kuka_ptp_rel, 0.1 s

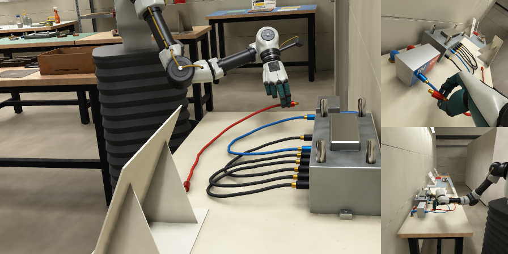R joints 10 29 95 -9 -104 98, 402 -508 93, 14 -3 -99, -22 -98 0, 12, tips 15 32 125, 24 60 126, 7 57 126, -10 43 56, -22 42 51. Torso joints 447. Base. Camera -115 -2021 521, 13 95 -29, 98 -16 -9

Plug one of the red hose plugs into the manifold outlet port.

PTP_REL {A1 -0.62, A2 2.44, A3 -1.53, A4 2.16, A5 0.78, A6 1.75}
GRIP(0.1)
SET_thumb({thumb_x 0.0, thumb_y -2.0, thumb_z 1.0})
SET_index({index_x 1.0, index_y 1.0, index_z 1.0})
